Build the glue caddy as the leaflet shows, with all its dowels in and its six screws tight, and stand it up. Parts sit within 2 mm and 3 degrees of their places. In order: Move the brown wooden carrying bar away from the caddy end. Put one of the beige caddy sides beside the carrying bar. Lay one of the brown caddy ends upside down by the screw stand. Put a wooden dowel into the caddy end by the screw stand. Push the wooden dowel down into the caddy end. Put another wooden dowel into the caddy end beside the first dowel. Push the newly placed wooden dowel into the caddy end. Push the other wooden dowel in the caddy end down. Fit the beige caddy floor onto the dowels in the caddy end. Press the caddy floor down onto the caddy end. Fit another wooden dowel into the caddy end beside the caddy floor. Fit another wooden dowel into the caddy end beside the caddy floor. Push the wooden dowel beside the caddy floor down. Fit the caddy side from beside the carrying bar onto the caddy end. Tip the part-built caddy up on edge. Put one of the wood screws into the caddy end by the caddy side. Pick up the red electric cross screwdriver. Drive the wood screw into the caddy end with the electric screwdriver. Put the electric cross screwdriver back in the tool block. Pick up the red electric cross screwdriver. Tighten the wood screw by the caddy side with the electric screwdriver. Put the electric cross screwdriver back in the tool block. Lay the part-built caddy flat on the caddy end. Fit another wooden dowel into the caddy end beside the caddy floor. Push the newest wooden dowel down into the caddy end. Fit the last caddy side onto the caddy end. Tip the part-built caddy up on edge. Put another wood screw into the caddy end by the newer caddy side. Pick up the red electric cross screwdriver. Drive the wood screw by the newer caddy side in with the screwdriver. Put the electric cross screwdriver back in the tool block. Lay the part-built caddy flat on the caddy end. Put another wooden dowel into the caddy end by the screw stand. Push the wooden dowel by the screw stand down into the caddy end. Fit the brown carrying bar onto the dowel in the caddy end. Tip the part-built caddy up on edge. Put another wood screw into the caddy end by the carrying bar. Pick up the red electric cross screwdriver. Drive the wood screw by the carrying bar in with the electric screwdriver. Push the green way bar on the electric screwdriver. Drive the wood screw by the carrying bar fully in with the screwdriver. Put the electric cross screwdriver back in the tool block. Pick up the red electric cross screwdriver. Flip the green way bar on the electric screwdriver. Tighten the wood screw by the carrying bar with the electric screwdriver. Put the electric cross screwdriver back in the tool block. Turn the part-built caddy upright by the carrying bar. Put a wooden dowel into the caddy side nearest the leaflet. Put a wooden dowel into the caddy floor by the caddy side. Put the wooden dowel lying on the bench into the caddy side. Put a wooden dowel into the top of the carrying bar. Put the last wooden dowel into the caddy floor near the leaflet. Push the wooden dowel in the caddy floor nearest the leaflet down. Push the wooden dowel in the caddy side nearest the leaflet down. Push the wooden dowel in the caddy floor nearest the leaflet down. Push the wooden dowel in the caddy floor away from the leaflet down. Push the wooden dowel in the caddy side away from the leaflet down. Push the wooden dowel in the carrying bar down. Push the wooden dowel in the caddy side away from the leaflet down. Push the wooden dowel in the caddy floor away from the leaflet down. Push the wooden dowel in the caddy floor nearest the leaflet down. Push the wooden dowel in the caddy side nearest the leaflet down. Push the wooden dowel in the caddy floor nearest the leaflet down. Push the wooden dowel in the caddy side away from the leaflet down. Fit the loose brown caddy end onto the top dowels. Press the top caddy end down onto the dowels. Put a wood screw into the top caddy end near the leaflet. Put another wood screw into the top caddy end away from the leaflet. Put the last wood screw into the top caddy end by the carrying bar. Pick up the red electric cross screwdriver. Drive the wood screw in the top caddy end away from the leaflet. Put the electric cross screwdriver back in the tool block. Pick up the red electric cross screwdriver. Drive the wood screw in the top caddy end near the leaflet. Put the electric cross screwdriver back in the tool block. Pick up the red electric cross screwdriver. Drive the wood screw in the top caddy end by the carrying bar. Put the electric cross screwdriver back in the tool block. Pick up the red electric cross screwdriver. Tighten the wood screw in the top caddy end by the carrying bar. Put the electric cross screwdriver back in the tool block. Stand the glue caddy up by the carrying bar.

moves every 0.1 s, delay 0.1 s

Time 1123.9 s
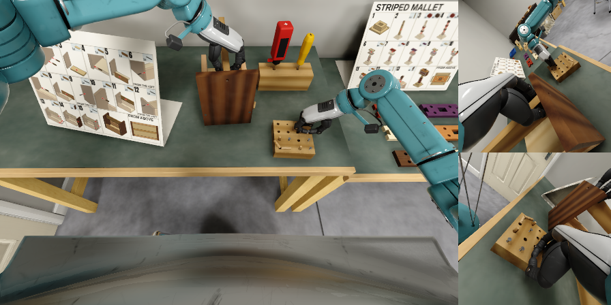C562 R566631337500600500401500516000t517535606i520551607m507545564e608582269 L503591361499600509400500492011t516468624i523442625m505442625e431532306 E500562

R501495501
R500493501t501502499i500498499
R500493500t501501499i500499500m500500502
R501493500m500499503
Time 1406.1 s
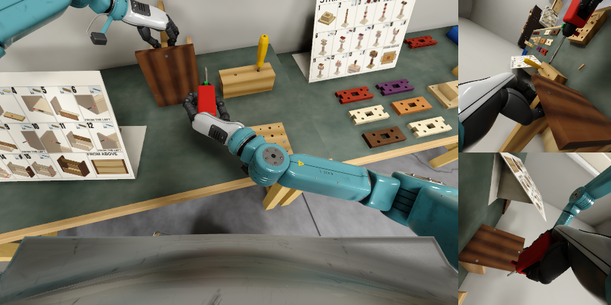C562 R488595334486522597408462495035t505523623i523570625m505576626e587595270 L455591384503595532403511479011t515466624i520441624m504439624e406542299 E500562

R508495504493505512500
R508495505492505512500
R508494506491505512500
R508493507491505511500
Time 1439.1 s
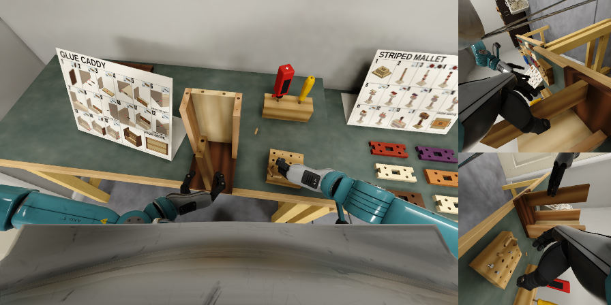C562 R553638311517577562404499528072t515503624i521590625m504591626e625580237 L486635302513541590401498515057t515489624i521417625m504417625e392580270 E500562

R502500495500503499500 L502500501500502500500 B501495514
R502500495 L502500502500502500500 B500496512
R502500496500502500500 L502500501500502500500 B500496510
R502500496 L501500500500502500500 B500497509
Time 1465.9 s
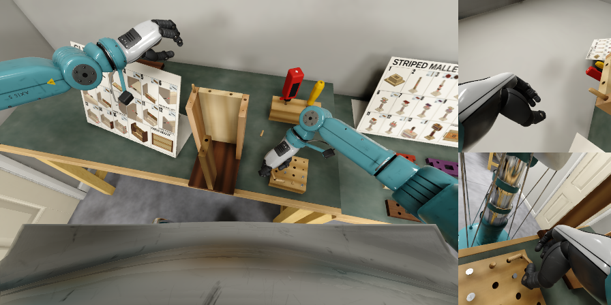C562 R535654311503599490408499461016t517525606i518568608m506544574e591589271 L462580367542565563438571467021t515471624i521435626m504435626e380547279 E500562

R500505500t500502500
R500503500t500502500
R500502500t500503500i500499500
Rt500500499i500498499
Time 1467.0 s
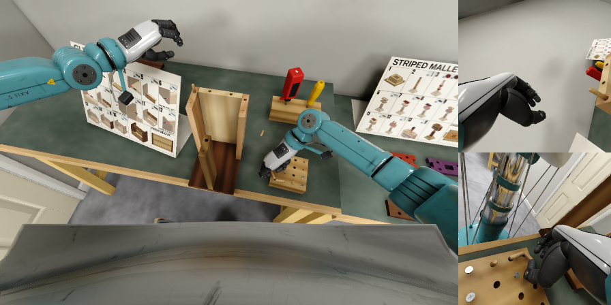C562 R535657311503599490408499461008t517530606i518564608m506543574e590589271 L462580367542565563438571467021t515471624i521435626m504435626e380547279 E500562

R500504500499501501500
R499505501499501502500
R499505501499500502500
R499504500500500502500
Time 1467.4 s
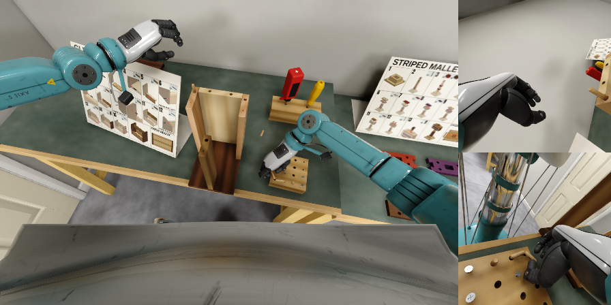C562 R535659311501599489408497462008t517530606i518564608m506543574e589590271 L462580367542565563438571467021t515471624i521435626m504435626e380547279 E500562

R500504499500500501500
R501503499
R500503500
hold
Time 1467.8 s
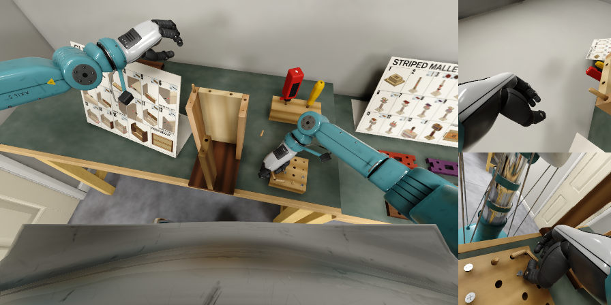C562 R535660311500599489408496462008t517531606i518564608m506543574e588590271 L462580367542565563438571467021t515471624i521435626m504435626e380547279 E500562

Rt500499501
hold
hold
Rt500498501
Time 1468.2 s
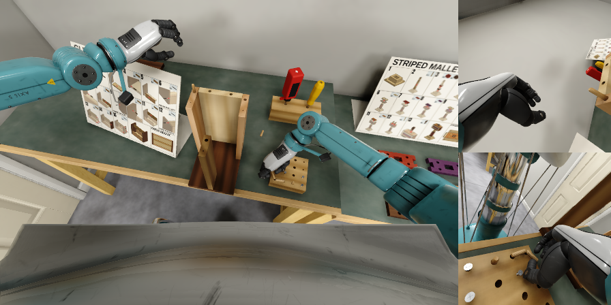C562 R535660311500599489408496462008t518531606i518564608m506543574e588590271 L462580367542565563438571467021t515471624i521435626m504435626e380547279 E500562

Rt500498502
hold
hold
hold
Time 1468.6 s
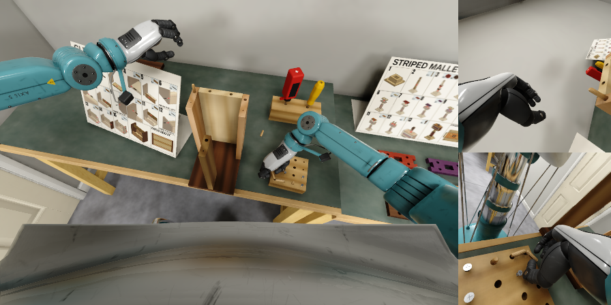C562 R535660311500599489408496462008t518530606i518564608m506543574e588590271 L462580367542565563438572467021t515471624i521435626m504435626e380547279 E500562

hold
R501503499
hold
hold
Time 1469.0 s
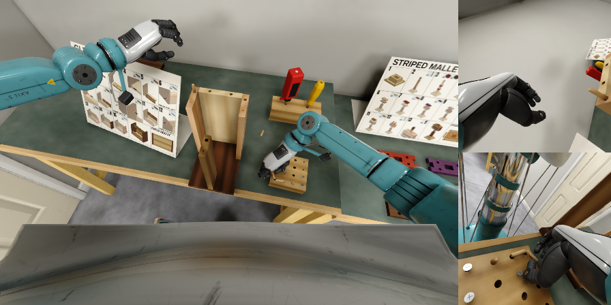C562 R535660311500599489408496462008t518530606i518564608m506543574e588590271 L462580367542565563438572467021t515471624i521435626m504435626e380547279 E500562

hold
Rt500504501i501495500
hold
Ri500495500
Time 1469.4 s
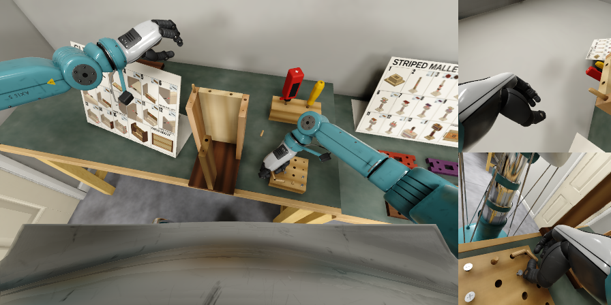C562 R535660311500599489408496462004t518532606i519561608m506543574e588590271 L462580367542565563438571467021t515471624i521435626m504435626e380547279 E500562

Ri500495500
Rt500502500i500495500
Ri501495500
Rt500502501i501495500
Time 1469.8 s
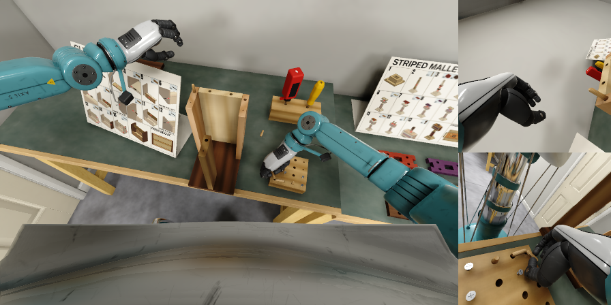C562 R535660311500599489408496462000t518535606i519556608m506543574e588590271 L462580367542565563438571467021t515471624i521435626m504435626e380547279 E500562

Rt500498501i500499500
Rt500500499i500499499m500500499
Rt500502499i500498498m500500497
hold
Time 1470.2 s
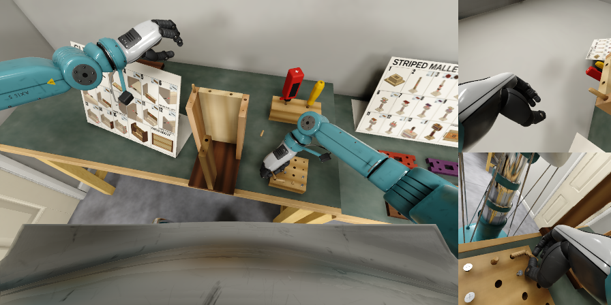C562 R535660311500599489408496462000t518535605i519554607m506543574e588590271 L462580367542565563438571467021t515471624i521435626m504435626e380547279 E500562

Rt500503500m500500497
Ri500497499m500500497
Rm500500497
Rm500500497
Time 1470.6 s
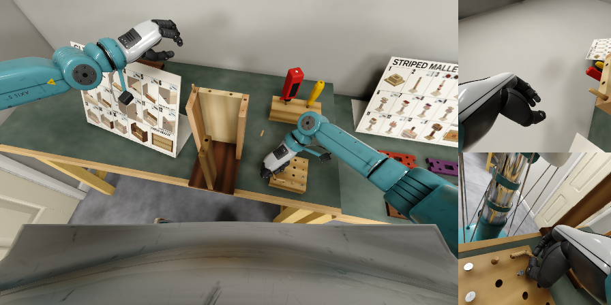C562 R535660311500599489408496462000t518536605i519554607m506544569e588590271 L462580367542565563438571467021t515471624i521435626m504435626e380547279 E500562

hold
Rm500500497
hold
hold
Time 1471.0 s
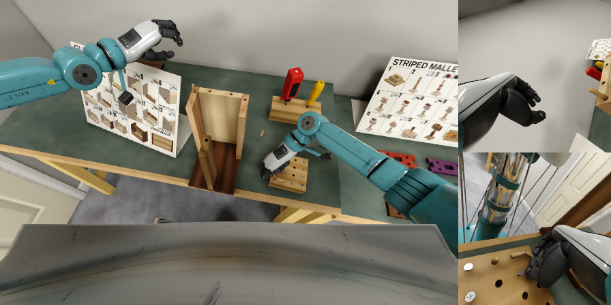C562 R535660311500599489408496462000t518536605i519554607m506544566e588590271 L462580367542565563438571467021t515471624i521435626m504435626e380547279 E500562

Rm500501499
hold
hold
R500501500
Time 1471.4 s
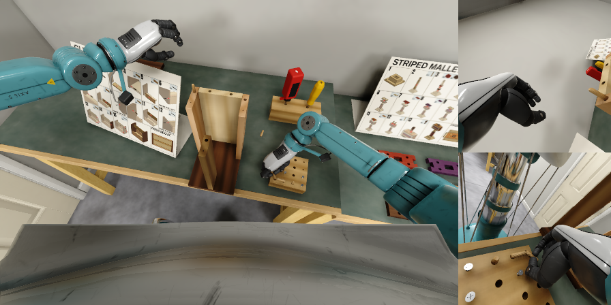C562 R535660311500599489408496462000t518536605i519554607m506544565e588590271 L462580367542565563438571467021t515471624i521435626m504435626e380547279 E500562

R500499500
R500497500
R500494500t501503499
R502493501
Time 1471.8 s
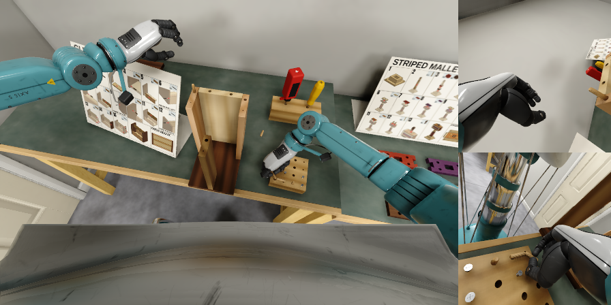C562 R535658311500599489408496462000t518536606i519554608m506544565e589590271 L462580367542565563438571467021t515471624i521435626m504435626e380547279 E500562

R504494502
R504496502
R504498501
R502499501
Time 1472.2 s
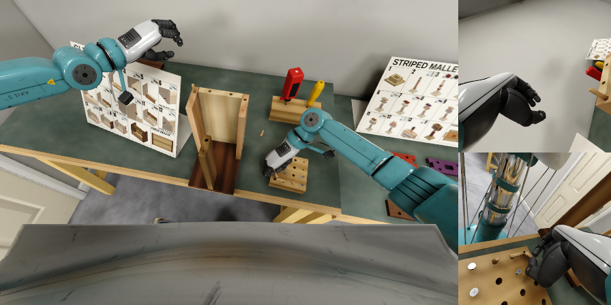C562 R536657311500599489408496462000t518536606i519554608m506544565e590589271 L462580367542565563438571467021t515471624i521435626m504435626e380547279 E500562

hold
hold
hold
R500494501
R500488502
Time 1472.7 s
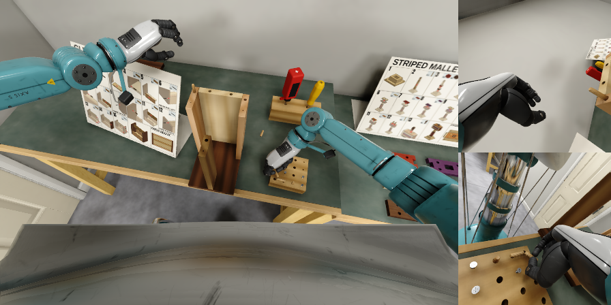C562 R536656312500599489408496462000t518536606i519554608m506544565e590589271 L462580367542565563438571467021t515471624i521435626m504435626e380547279 E500562

R500482506501500501500
R499479508503501501500
R498478510506501502500
R499478510509501503500
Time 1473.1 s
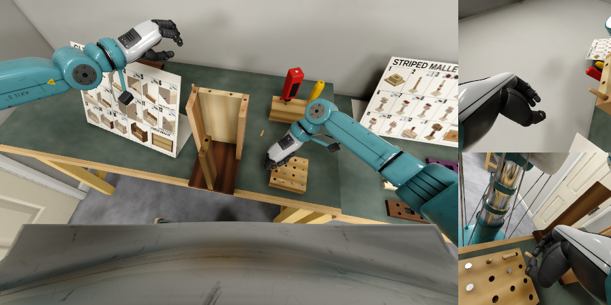C562 R536648314499600492407496463000t518536606i519554608m506544565e592587272 L462580367542565563438571467021t515471624i521435626m504435626e380547279 E500562

R499477511510501503500
R499477511510501503500e513492497
R499477512510502504500e512492498
R498477512510502504500
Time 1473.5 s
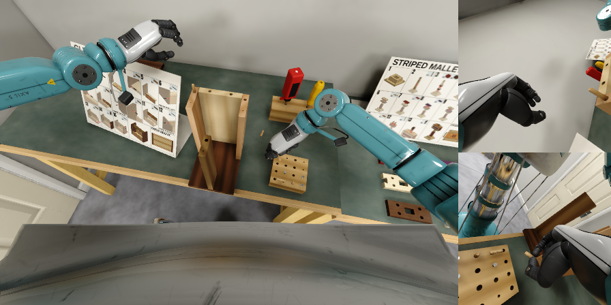C562 R535638320495600507407498464000t518536606i519554608m506544565e597585271 L462580367542565563438572467021t515471624i521435626m504435626e380547279 E500562

R497478512510501503500
R497478512510501503500
R496477512510502504500
R497478512510502504500
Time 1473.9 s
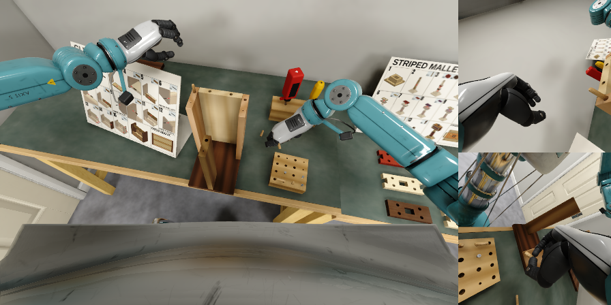C562 R534627327490596524406498466000t518536606i519554608m506544565e602582269 L462580367542565563438571467021t515471624i521435626m504435626e380547279 E500562

R497479512510501503500
R497479512510501503500
R498480509510502503500
R499480506511502504500
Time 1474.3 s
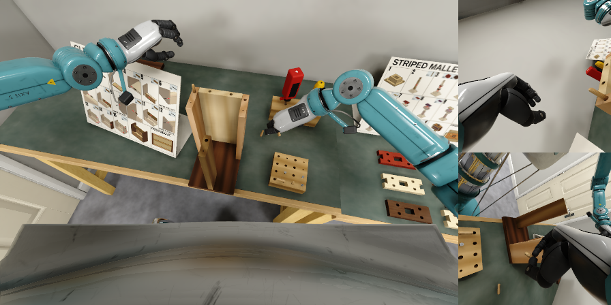C562 R533619331486592537405499467000t518536606i519554608m506544565e603581269 L462580367542565563438572467021t515471624i521435626m504435626e380547279 E500562

R498482504512501504500
R497483504512501504500
R496483504511502503500
R495483504511502503500
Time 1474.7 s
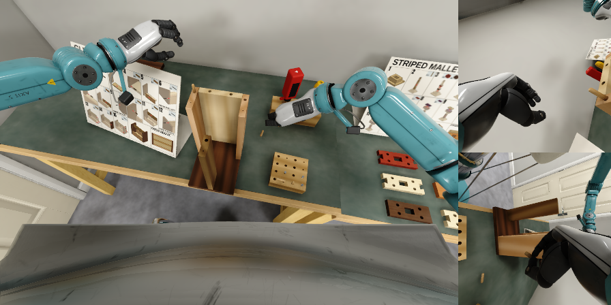C562 R531610334483582554405499470000t518536606i519554608m506544565e607580265 L462580367542565563438571467021t515471624i521435626m504435626e380547280 E500562

R495483504511501504500
R495484504512501504500
R494485504512502504500
R494485505512502504500
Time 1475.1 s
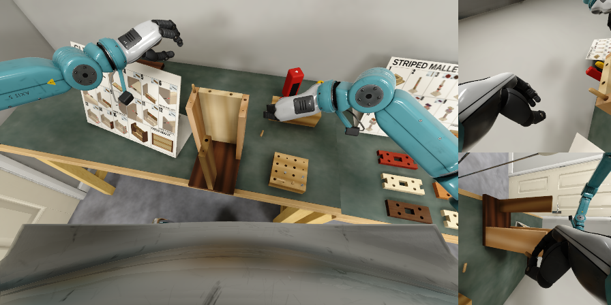C562 R529603336480572566404499472000t518536606i519554608m506544565e608580263 L462580367542565563438572467021t515471624i521435626m504435626e380547279 E500562

R493484504511502504500
R493483504511502503500
R493484504512501503500
R492486504512501504500
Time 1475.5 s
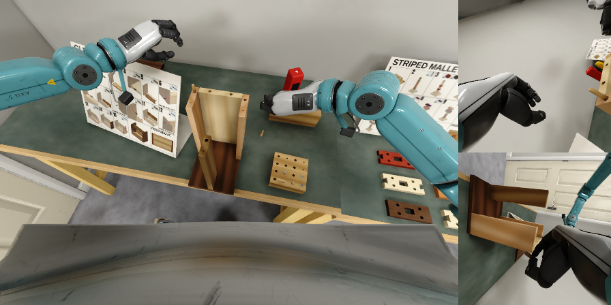C562 R526594339478557579403499474000t518536606i519554608m506544565e607582260 L462580367542565563438571467021t515471624i521435626m504435626e380547279 E500562

R488488506511502504500
R485491507511502504500
R482494508512502504500
R481496508512502503500
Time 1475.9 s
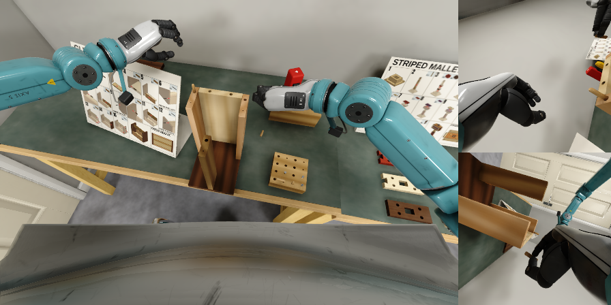C562 R520590342478542588403498477000t518536606i519554608m506544565e603587260 L462580367542565563438571467021t515471624i521435626m504435626e380547279 E500562

R480498507512501503500
R479499506511501504500
R479500506511502504500
R478501506511502503500
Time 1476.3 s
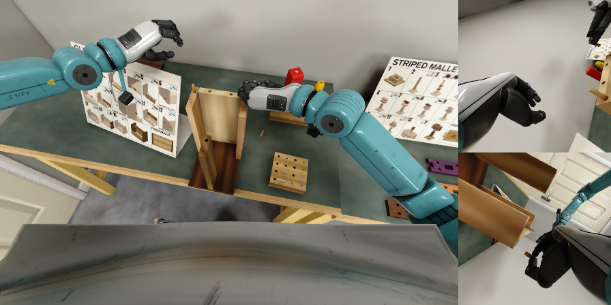C562 R511588346478525594402496478000t518536606i519554607m506544565e594594259 L462580367542565563438571467021t515471624i521435626m504435626e380547279 E500562

R478502506510501503500
R479504506507501502500
R482506505504501501500t500504498i500497499
R485506504
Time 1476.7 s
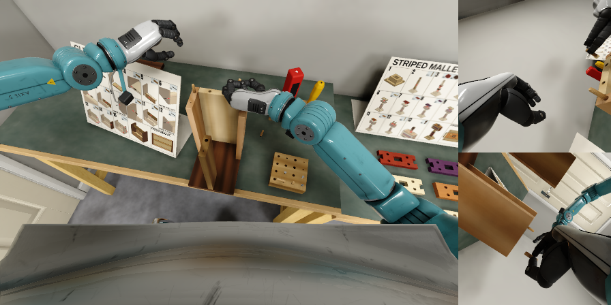C562 R502590348479514597402496480000t518536606i519554608m506544565e585598259 L462580367542565563438571467021t515471624i521435626m504435626e380547279 E500562

R490506502
R494505501
R497503501
hold
